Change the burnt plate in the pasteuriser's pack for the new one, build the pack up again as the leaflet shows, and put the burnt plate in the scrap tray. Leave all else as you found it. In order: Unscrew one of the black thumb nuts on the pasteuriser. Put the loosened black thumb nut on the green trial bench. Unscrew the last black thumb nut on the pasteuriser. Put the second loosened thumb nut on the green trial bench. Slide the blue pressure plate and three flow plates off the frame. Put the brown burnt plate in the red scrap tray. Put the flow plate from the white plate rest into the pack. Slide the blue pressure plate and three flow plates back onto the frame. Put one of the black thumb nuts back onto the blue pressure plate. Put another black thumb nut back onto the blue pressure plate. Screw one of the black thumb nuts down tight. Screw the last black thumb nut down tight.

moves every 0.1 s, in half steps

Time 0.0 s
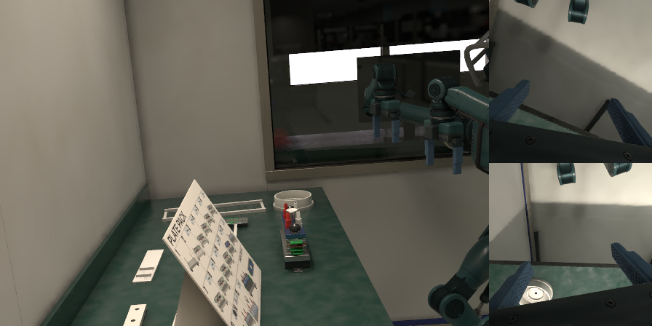C512 R611579680500600500525500403110e620558746 L629586600500600500525500403110e668561543

hold
B502501499
B508504497
B516508494
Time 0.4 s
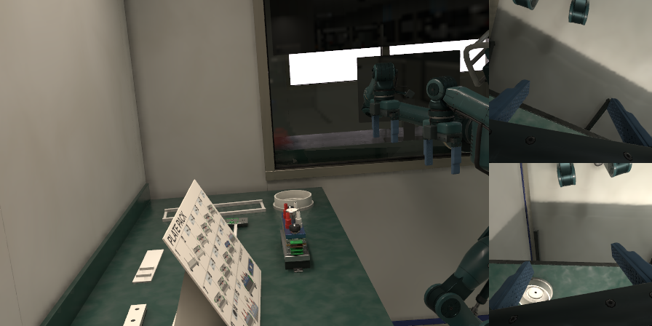C512 R610579679500600500525500403110e619558745 L628586600500600500524500403110e666561543

B525513491
B532516488
B538519485
B544522483
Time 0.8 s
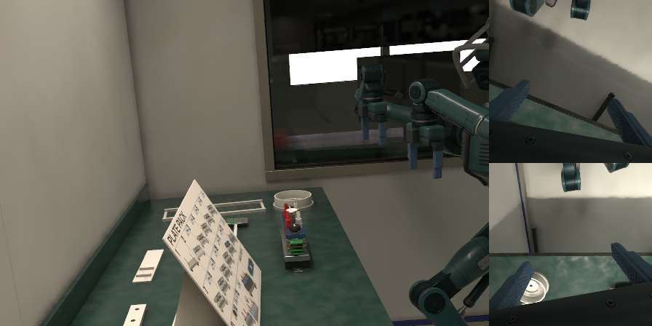C512 R597579672500600500521500402110e611558739 L611586592500600500520500402110e651561535

B550525481
B555527479
B558528477
B560529477
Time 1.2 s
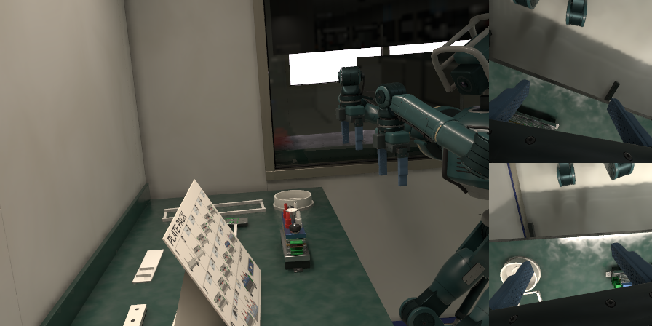C512 R577579662500600500514500401110e596558728 L586587581500600500514500401110e622561522

B560530477
B561530476
B560529477
B559528478
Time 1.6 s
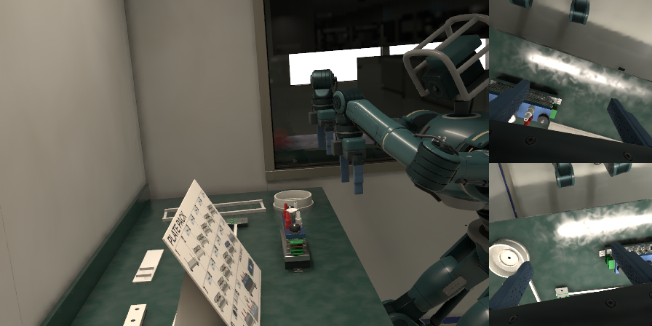C512 R554579653500600500507500400110e578558718 L557587571500600500506500400110e589561510

B554527479
B550525480
B545522483
B539520485
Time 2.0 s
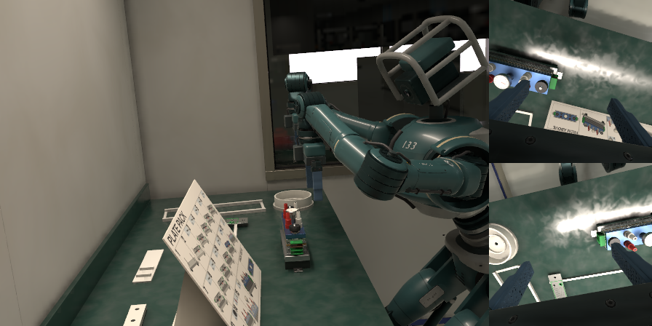C512 R537579647500600500502500400110e562558710 L536587566500600500501500400110e561561501

B532516487
B525513490
B518509494
B510505496
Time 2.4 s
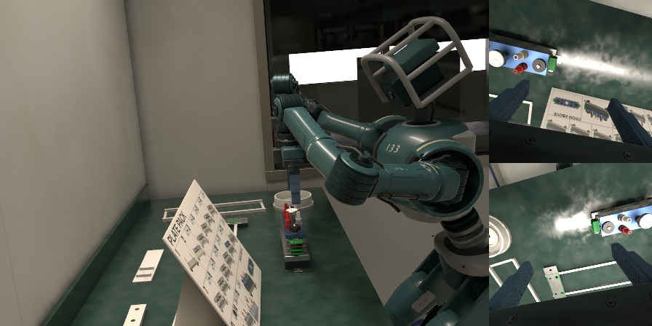C512 R526579644500600500499500400110e554558706 L522587563500600500498500400110e546561498

hold
hold
hold
hold
hold
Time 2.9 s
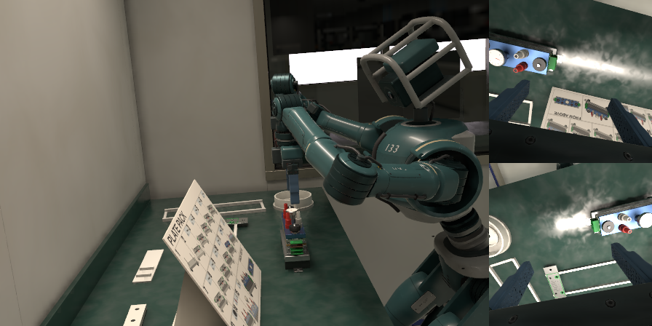C512 R527579644500600500498500400110e553558706 L522587563500600500498500400110e545561498

hold
L501508509500514500460e499494502
L501516517500530500460e500488506
L501518521500536500460e499484508
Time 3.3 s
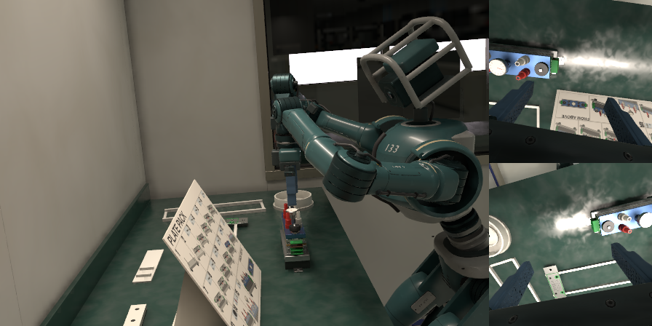C512 R527579644500600500498500400110e553558706 L522589565500600500483500401095e545560498

L501516521500534500460e499484508
L501516521500536500460e499484508
L500518519500536500461e499488508
L500520519500534500500
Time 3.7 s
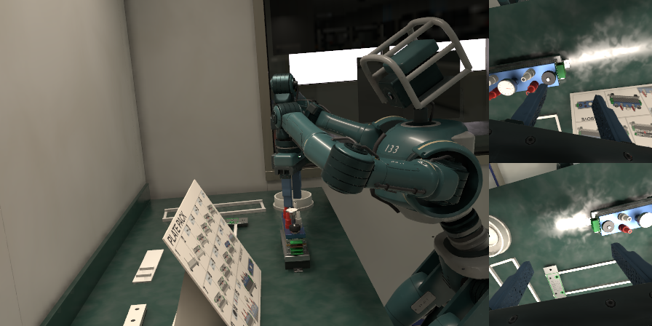C512 R527579644500600500498500400110e553558706 L522593570500600500457500410059e545556500

L502520520500534500500
L504520520500534500500
L504520520502534501500
L502520520502536501500e490508511
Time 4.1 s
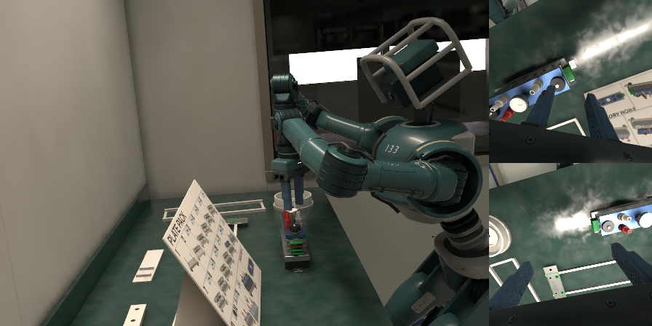C512 R527579644500600500498500400110e553558706 L523597574500600500438500422042e542559503

L502520520500536500500
L502520520500534500500
L500518519500534500500
L500518519500534500500
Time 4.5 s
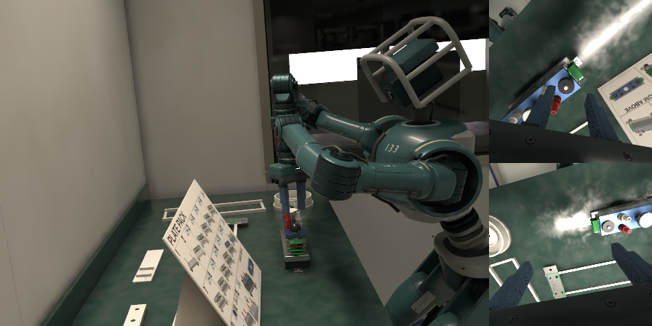C512 R527579644500600500498500400110e553558706 L523601579500600500417500444042e539561506

L501518517500532500500
L499510510500520500500
L499502504
hold
hold
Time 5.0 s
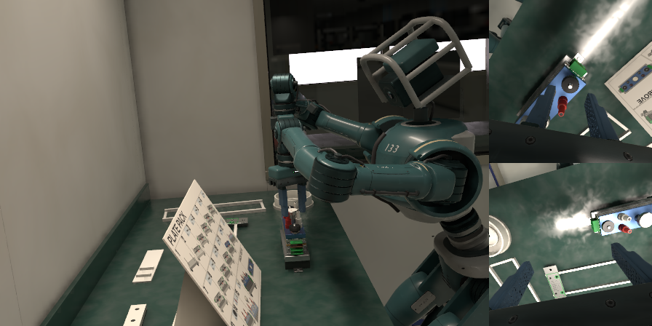C512 R527579644500600500498500400110e553558706 L523603581500600500411500455042e538563508

L502518501500500500503
L502536501
L502542501
L500540500500498500495
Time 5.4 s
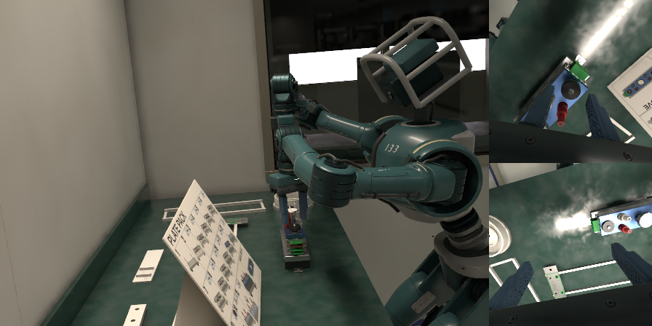C512 R527579644500600500498500400110e553558706 L524608581500600500411500455045e538566508

L500532500
L500524500
L500512500
Le503494497
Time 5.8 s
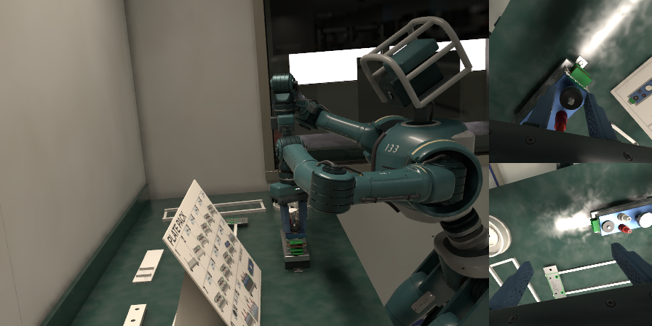C512 R527579644500600500498500400110e553558706 L524615581500600500411500454040e537569508

hold
L500500500500500500460
hold
L500500500
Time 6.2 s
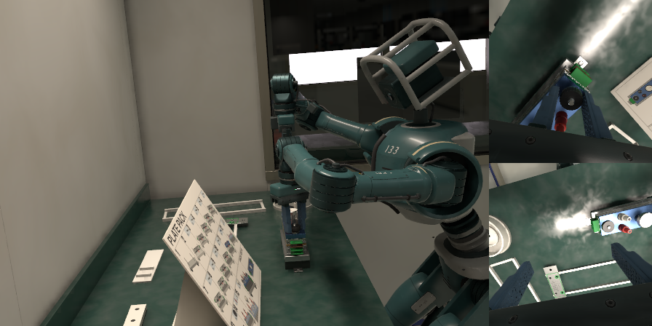C512 R527579644500600500498500400110e553558705 L523615581500600500411500454030e538568507

hold
hold
hold
L500500500500494500500
L500498500500486500500
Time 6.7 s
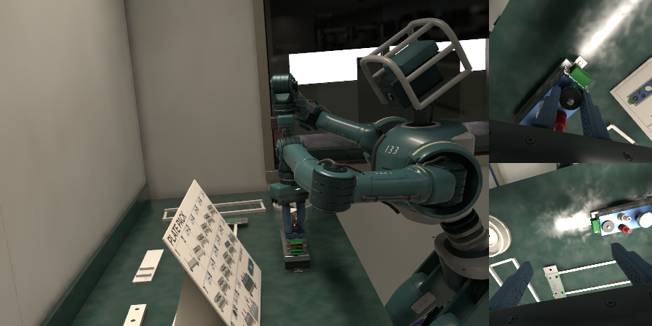C512 R526579644500600500498500400110e553558705 L523615581500600500412500453029e538568507

L500498500500480500500
L500498500500482500500
L500498500500488500500
hold
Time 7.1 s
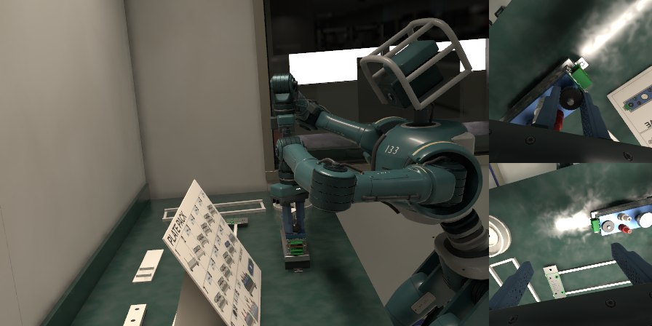C512 R526579644500600500498500400110e553558705 L523615581500600500418500443029e538568507

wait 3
L500496500
hold
hold
L502496501500462500500
L502496501500422500500
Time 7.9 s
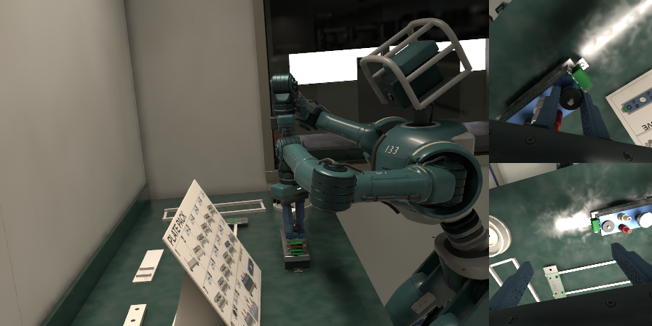C512 R526579644500600500498500400110e553558705 L523615581500600500420500440029e538567507

L502496501500410500500
L502496501500410500500
L501496503500408500500e502482501
L501496503500408500500
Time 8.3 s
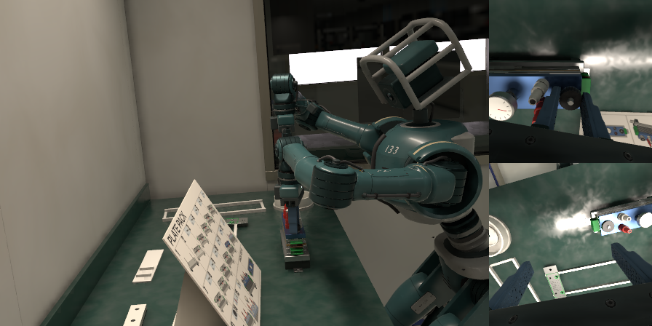C512 R526579644500600500498500400110e553558705 L523615580500600500476500403029e538565507

L501496503500408500500
L501494503500408500500
L501494503500408500500
L501494503500408500500
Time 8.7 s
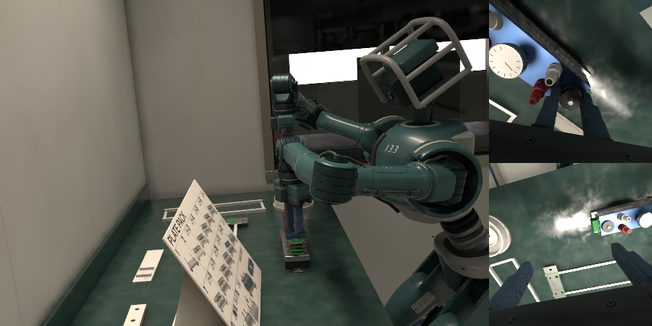C512 R526579644500600500498500400110e553558706 L524615580500600500553500415029e539563507

L501494503500410500500e504480501
L501494503500410500500
L501496503500408500500
L501496503500408500500
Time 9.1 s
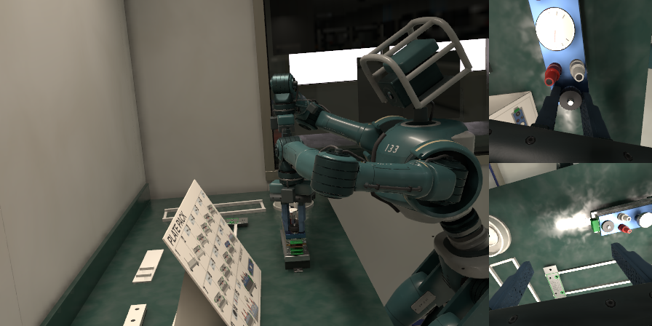C512 R526579644500600500498500400110e553558706 L524615580500600500595500469029e539560507

L501496503500410500500
L501496503500416500500e504482501
L499498502500448500500
L499498502500482500500
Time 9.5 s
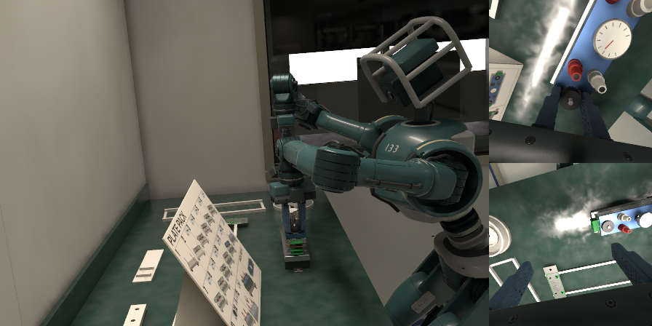C512 R527579644500600500498500400110e553558706 L524615580500600500597500525029e540558507

hold
hold
L499496502500486500500
L499494502500464500500
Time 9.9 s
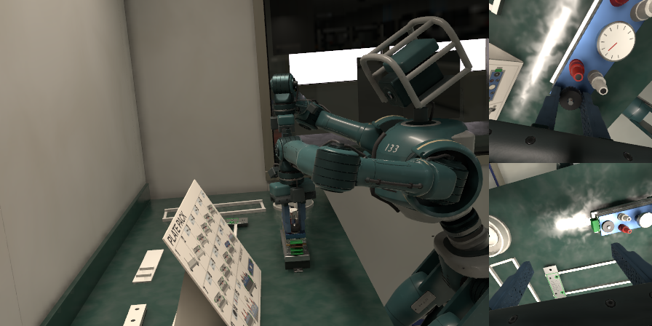C512 R526579644500600500498500400110e553558706 L524615581500600500595500530029e540557507

L499494502500432500500
L499494502500406500500
L499494502500394500500e504476506
L499494502500392500500
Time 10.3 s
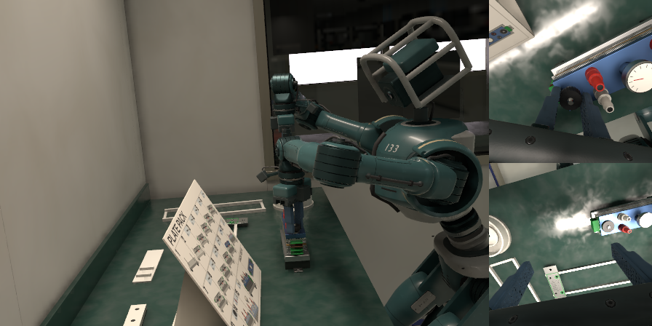C512 R526579644500600500498500400110e553557706 L524615581500600500557500582029e541555508

L499494504500392500500
L499492504500390500500
L499492504500390500500e508474507
L499492502500388500500
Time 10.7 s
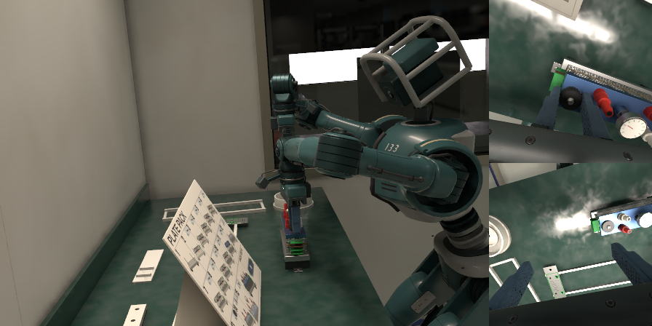C512 R526579644500600500498500400110e553558706 L524615581500600500478500598029e542550508

L499492502500390500500
L499494502500390500500
L499494502500390500500
L499494502500396500500e511470510
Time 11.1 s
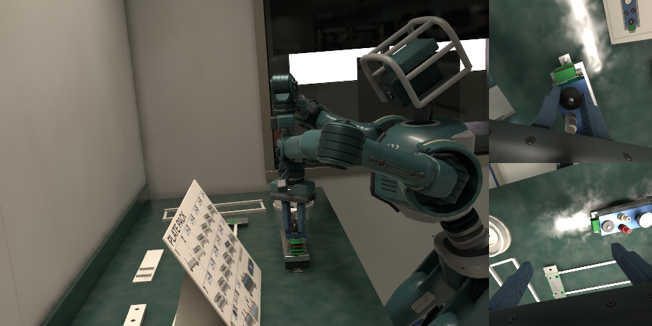C512 R526579644500600500498500400110e553558706 L524615581500600500412500548029e543546510

L499492502500424500500
L500492500500450500500
L500492500500476500500
hold
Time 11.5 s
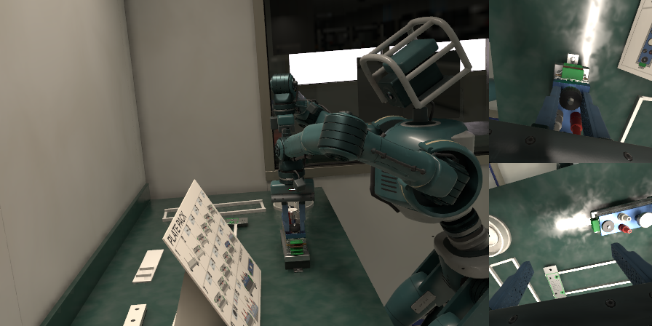C512 R526579644500600500498500400110e553558706 L523615581500600500400500509029e545543511

hold
L500492500500500500515
L500492500500500500509
hold
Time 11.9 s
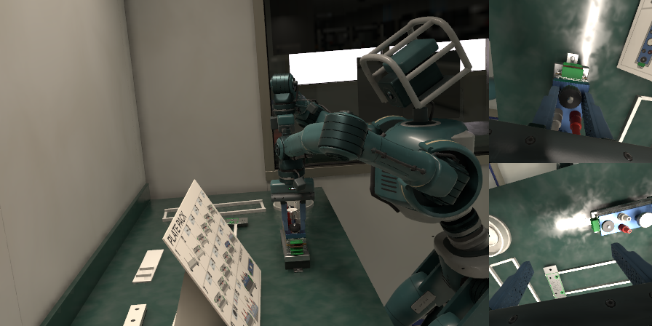C512 R527579644500600500498500400110e553558706 L523614581499600500400499509037e545542511

hold
L500500500498502499500
L502484501500516500500
L501470503500534500500
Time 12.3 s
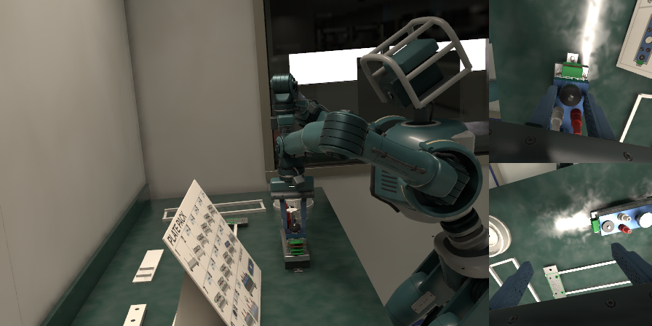C512 R526579644500600500498500400110e553558706 L523613581500600500401500511038e545542511

L499478502500566500500
L500494500500596500500
L501502498500608500500
L501502498498610499500
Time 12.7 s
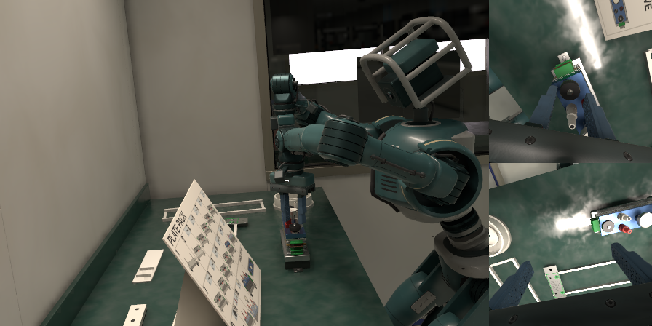C512 R526579644500600500498500400110e553558706 L524609581500600500429499570038e544546509

L500502500498610499500
L500502500500608500500e493518496
L501500498500610500500
L501500498500610500500
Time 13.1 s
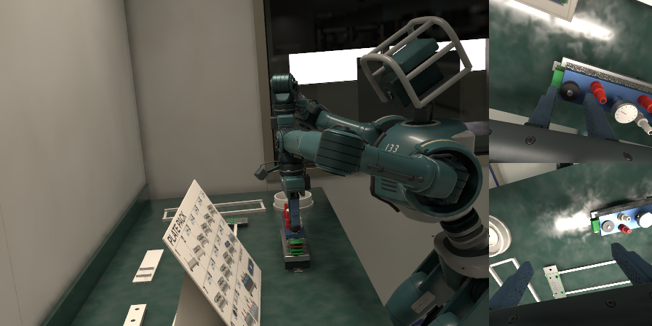C512 R527579644500600500498500400110e553558706 L524609581500600500505500600038e542550508

L500502500500610500500
L498502499500608500500e494516498
L499500502500608500500
L499498502500608500500
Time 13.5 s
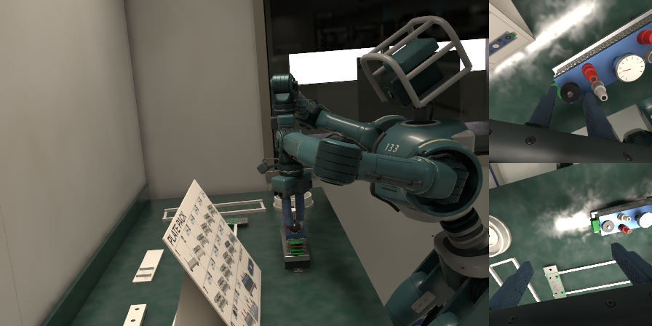C512 R527579644500600500498500400110e553558706 L524609581500600500578500563038e541555508

L500500500500610500500
L500500500500610500500
L500500500500608500500e497512501
L500500500500610500500
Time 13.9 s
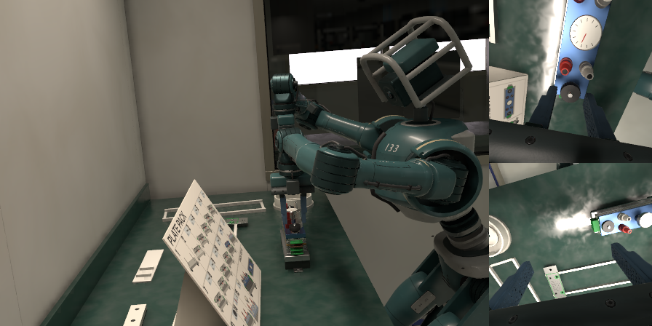C512 R527579644500600500498500400110e553558706 L524610581500600500599500485038e539559507

L500500500500610500500
L500500500500610500500
L499500502500610500500
L500500500498608499500e497508503
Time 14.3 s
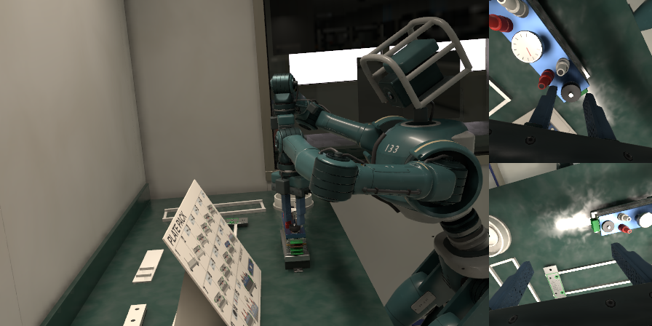C512 R527579644500600500498500400110e553558706 L524609581500600500555500417038e538563507

L500500500498612499500
L502500501500612500500
L503500499500608500500
L501500498500608500500e498510499
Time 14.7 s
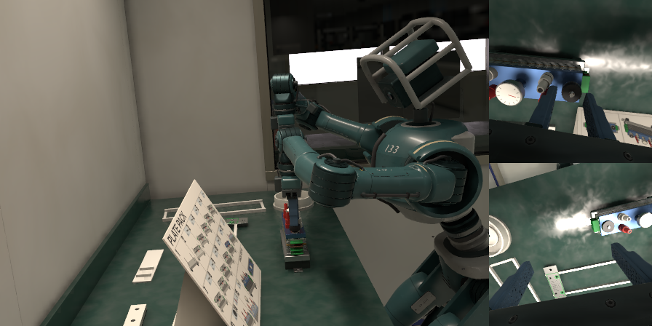C512 R527579644500600500498500400110e553558706 L524609581500600500475500403038e538566508

L500500500500610500500
L500504500500604500500
L500518500500580500500
L500530500500548500500
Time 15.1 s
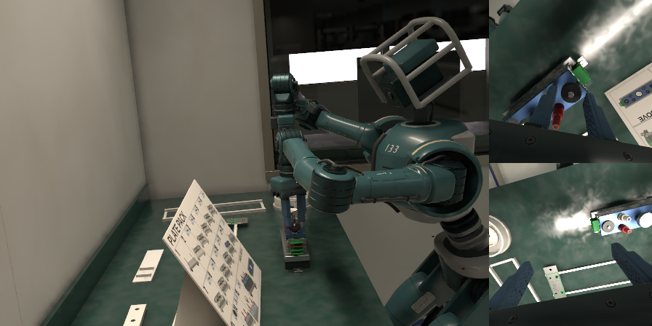C512 R527579644500600500498500400110e553558706 L524610581500600500419500442038e537569508

L500524500500522500500
hold
hold
L500500500500500500462
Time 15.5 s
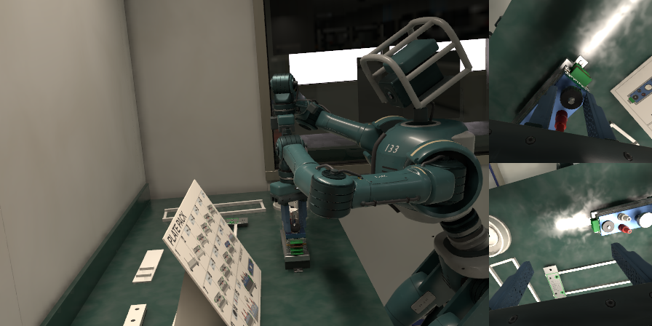C512 R527579644500600500498500400110e553558706 L524614581500600500411500455038e537571508

hold
hold
hold
L502498501500498500500
